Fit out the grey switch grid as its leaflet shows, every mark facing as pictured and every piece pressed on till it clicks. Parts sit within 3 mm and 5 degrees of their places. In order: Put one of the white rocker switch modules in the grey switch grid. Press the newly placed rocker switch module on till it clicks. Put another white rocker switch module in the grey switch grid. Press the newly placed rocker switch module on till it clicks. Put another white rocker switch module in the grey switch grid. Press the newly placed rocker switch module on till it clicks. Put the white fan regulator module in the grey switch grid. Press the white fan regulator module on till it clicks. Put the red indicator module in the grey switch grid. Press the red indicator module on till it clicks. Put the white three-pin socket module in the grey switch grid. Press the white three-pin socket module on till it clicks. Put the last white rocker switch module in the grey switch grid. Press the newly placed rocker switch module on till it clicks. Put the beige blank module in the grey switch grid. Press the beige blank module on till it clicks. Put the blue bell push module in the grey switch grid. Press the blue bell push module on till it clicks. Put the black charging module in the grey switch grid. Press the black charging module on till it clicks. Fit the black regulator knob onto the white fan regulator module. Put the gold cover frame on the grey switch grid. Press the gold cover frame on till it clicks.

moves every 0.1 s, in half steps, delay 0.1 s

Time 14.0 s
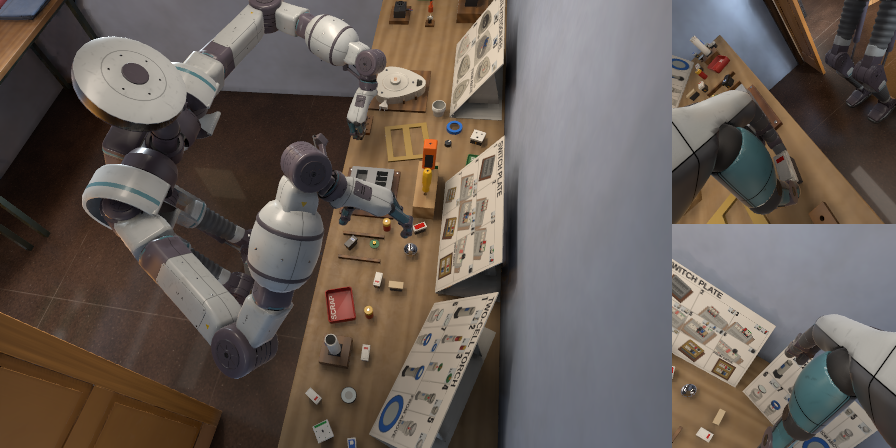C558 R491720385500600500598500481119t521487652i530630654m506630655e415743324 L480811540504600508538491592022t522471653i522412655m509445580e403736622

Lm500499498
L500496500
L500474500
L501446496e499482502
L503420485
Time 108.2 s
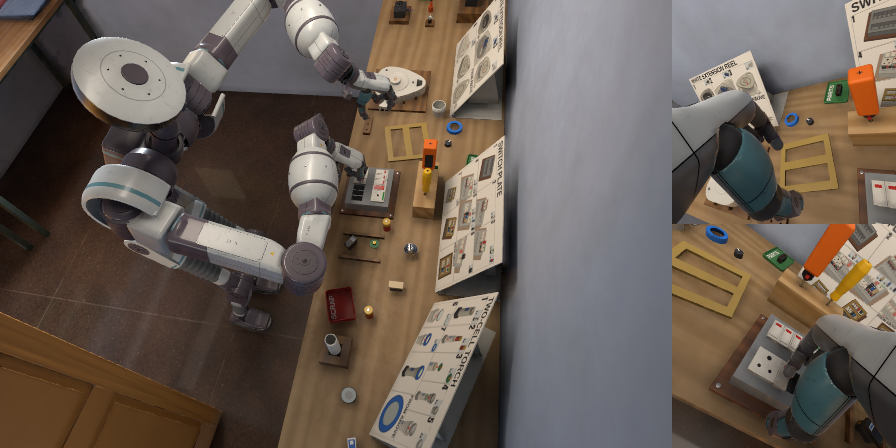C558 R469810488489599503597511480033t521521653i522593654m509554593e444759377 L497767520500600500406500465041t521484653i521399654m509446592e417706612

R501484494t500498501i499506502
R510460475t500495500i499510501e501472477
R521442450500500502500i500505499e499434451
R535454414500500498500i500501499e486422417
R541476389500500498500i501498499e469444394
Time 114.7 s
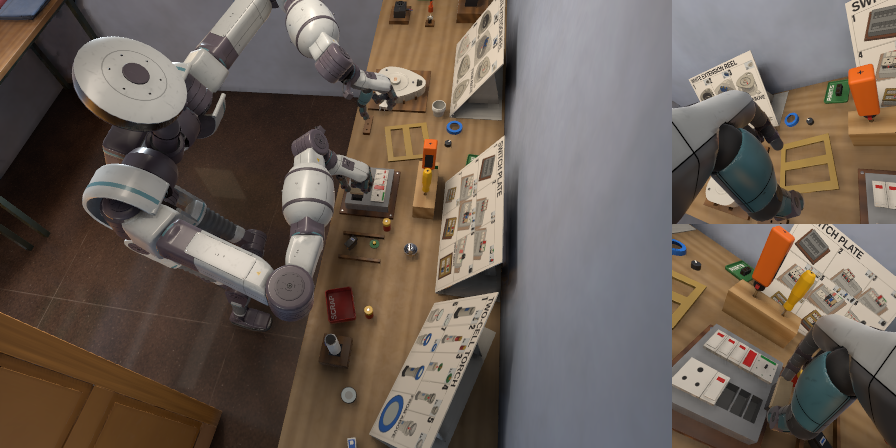C558 R476801469500600501598500479023t521527653i522586654m509556579e439751359 L497767520500600500407500465041t521484653i521399654m509446592e417706612

R496528507e500516508
R500520500e498512500
R500510498
hold
R500500500
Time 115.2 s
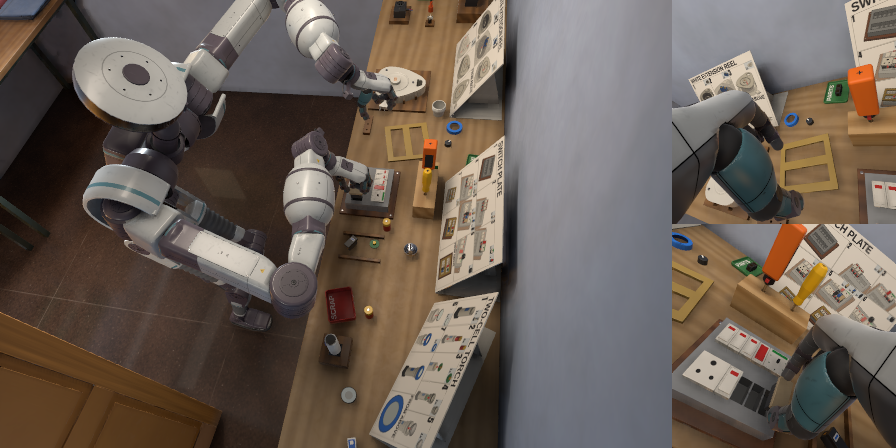C558 R475805470500600501598500479023t521527653i522586654m509556579e439753360 L497767520500600500406500465041t521484653i521399654m509446592e417707612

hold
hold
R499508502
R497516503
R497516503
R500508502
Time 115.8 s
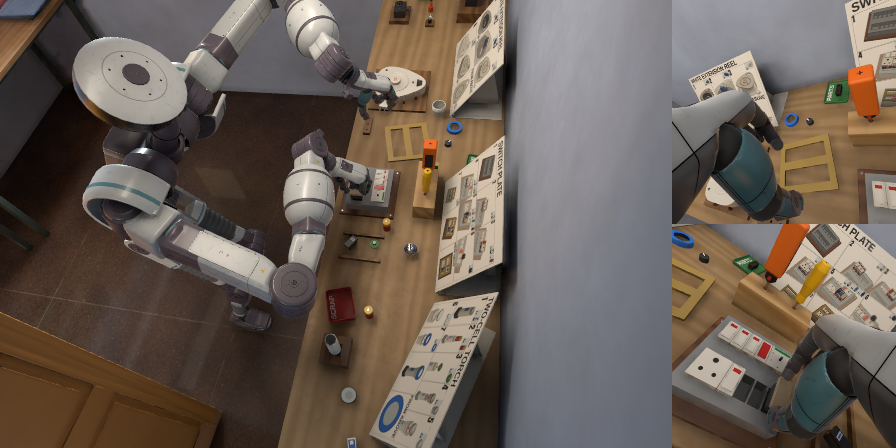C558 R475808470500600501598500479023t521527653i522586654m509556579e438755360 L497767520500600500407500465041t521484653i521399654m509446592e417707612

R502504500
hold
hold
hold
R498506500
R498512500
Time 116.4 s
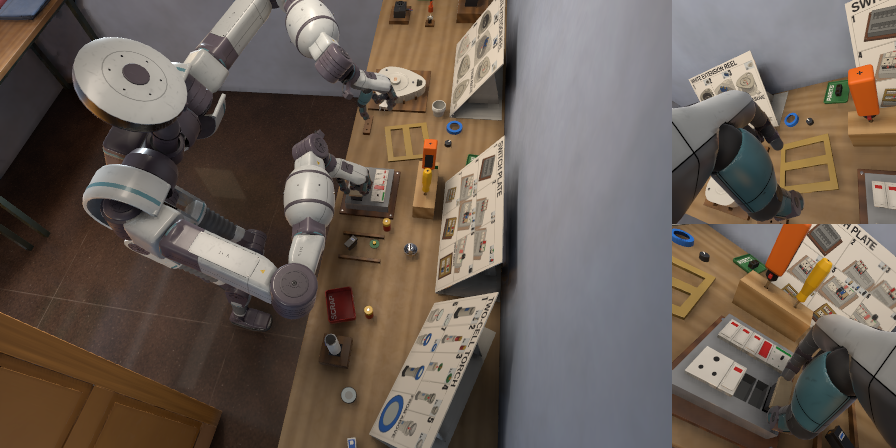C558 R475809470500600501598500479023t521527653i522586654m509556579e438755360 L497767520500600500406500465041t521484653i521399654m509446592e417707612

R498518500
R500518502
R500514502
R498506500
hold
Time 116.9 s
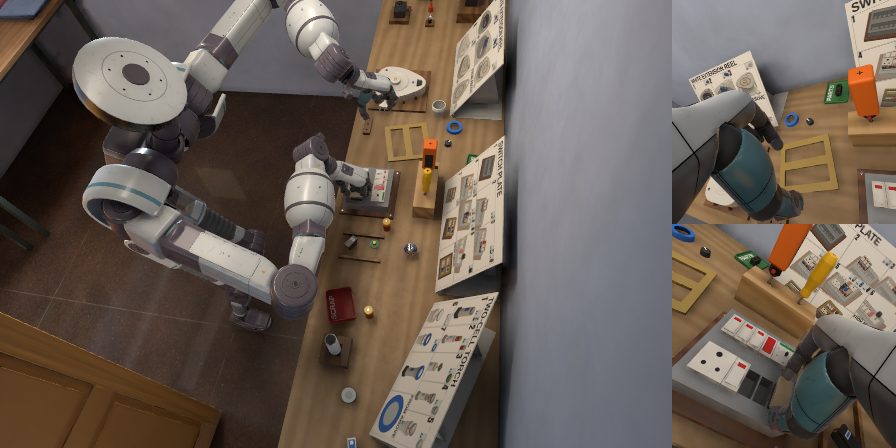C558 R475812471500600501598500479023t521527653i522586654m509556579e438757360 L497767520500600500406500465041t521484653i521399654m509446592e417707612

hold
R500508500
R500512500t502517496i503483496
Rt501506499i501494499
Rt500499500i500501500
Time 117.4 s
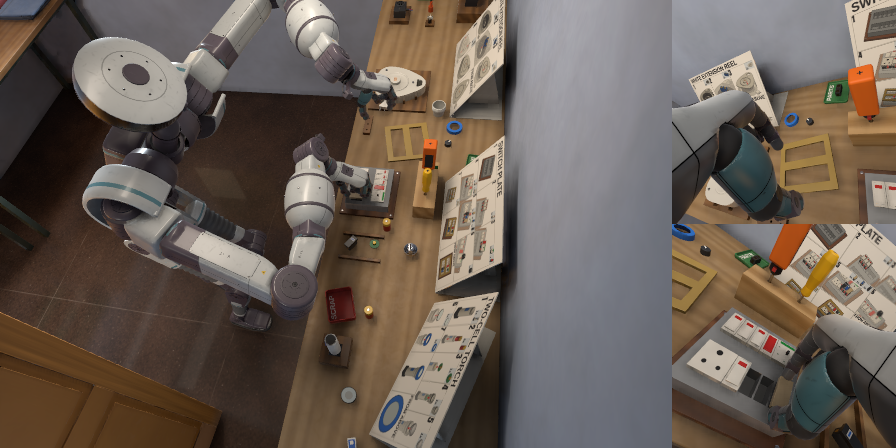C558 R475813471500600501598500479024t522527653i523587654m509556579e438758360 L497767520500600500406500465041t521484653i521399654m509446592e417707612

hold
Ri500501500
Rt500499500
Rt500497500i499502500
Rt500495500i499505500m500499504
Ri499506500m500500507
Rt500498500m500500507
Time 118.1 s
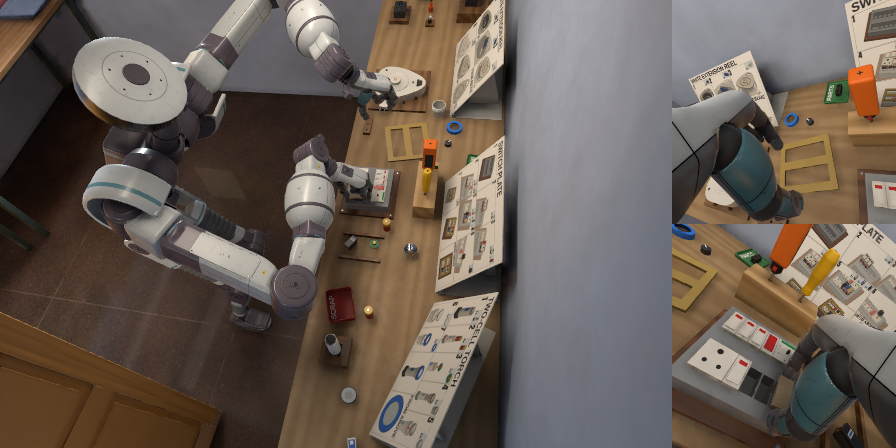C558 R475813471500600501598500479033t521521653i521594654m509555584e438758360 L497767520500600500406500465041t521484653i521399654m509446592e417707612

R500496500i500501500m500500508
R498474500m500499506e505480503
R497454503m500499506e507474504
R483464506502502508500e505482505
R467490508502500516500
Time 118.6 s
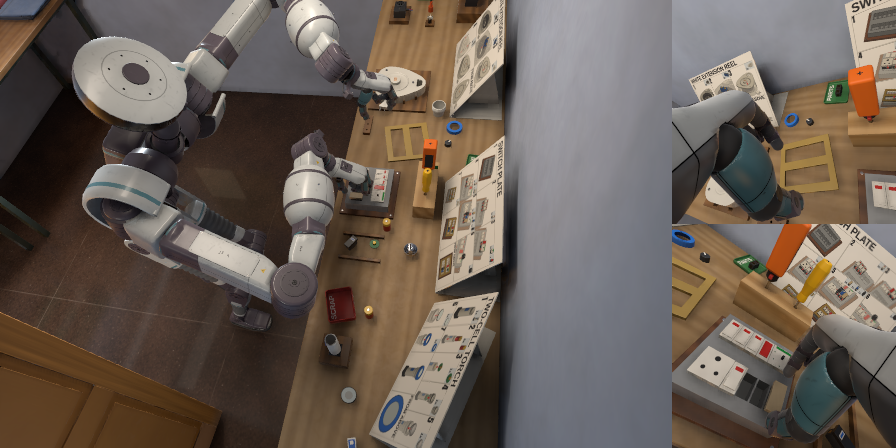C558 R472807471497600502598504479033t521521653i521594654m509554592e439754361 L497767520500600500407500465041t521484653i521399654m509446592e417706612

R460500505503500520500
R461502501503500520500
R475510500
R492520500501500506500
R498524500500500502500
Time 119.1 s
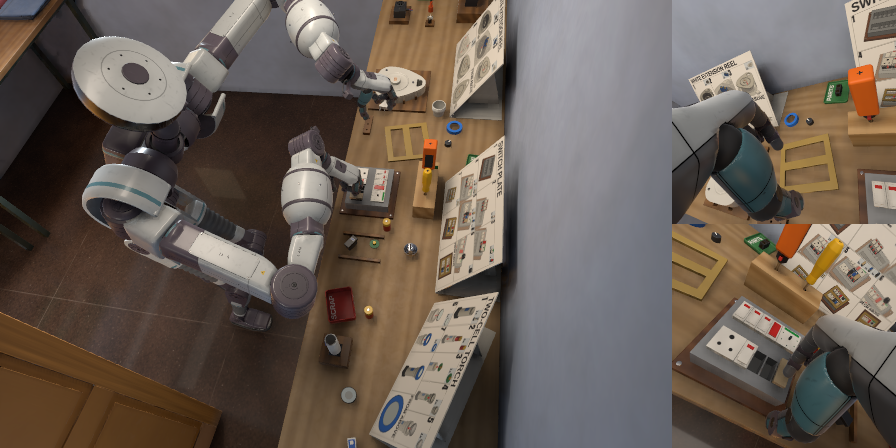C558 R465809472486599503597514479032t521521653i522593654m509554592e438758361 L497767520500600500406500465041t521484653i521399654m509446592e417706612

R500524498i500501500
R498530500
R499534502i500503501e499510502
hold
R499524502i499504501
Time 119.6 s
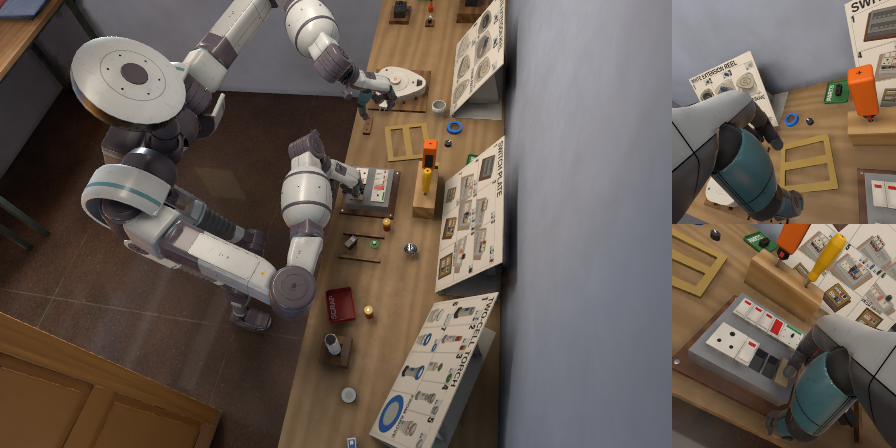C558 R465811472489599503597512479032t521521653i522592654m509554593e437758361 L497767519500600500406501465041t521484653i521399654m509446592e417706612

hold
Ri499505501
R499520502i499505502 L506502507500502500500
R499504502i499506502 L512502534500512500500
R499480502t500498500i499508501 L520502567498526500500
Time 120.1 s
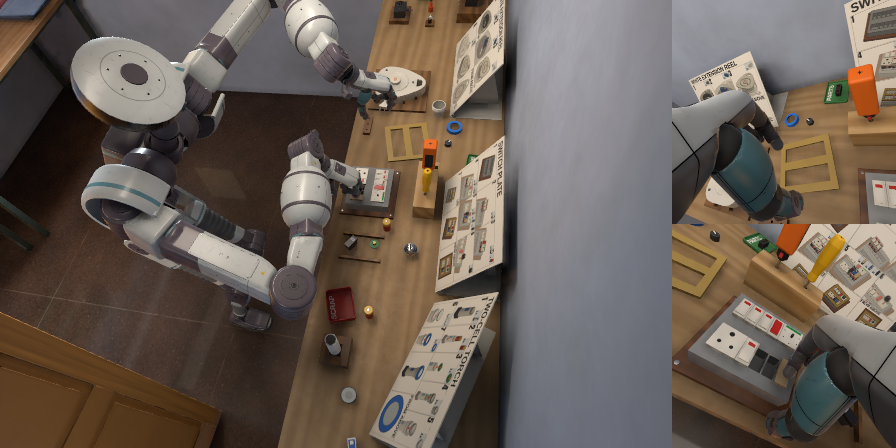C558 R465810472488599503597512479032t521521653i521593655m509554593e438758361 L498767522500600501405501468041t521484653i521399654m509446592e414708614

R502446500499496506500t500495500i499512500 L523502597498540500500
R502412491499490502500i500506499e507446486 L521500612498548500500
R500396465496482501500i501501499e497430464 L518498611498548500500
R495396435496476501500i501497499e480426433 L520498600500542498500
R497420402496474501500 L519498580500534498500
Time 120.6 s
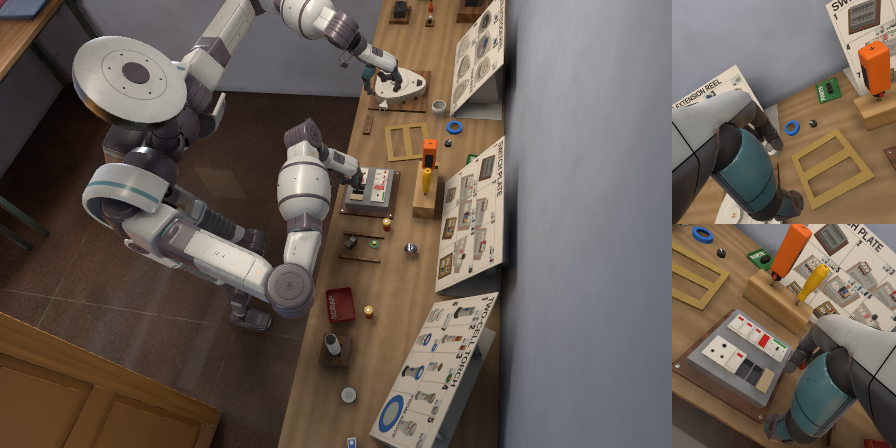C558 R465789465487599499599513490041t521516653i521601654m509554593e437745353 L504767549500600500400500507041t521484653i521399654m509446592e391723627

R500448381496472499500i500499500 L514500560500524498500
R498474369496470499500e407476370 L508500535500512500500
R495488368496468499500e393482371
R497494367495468497500e382488378
R499500367495466497500e372494387
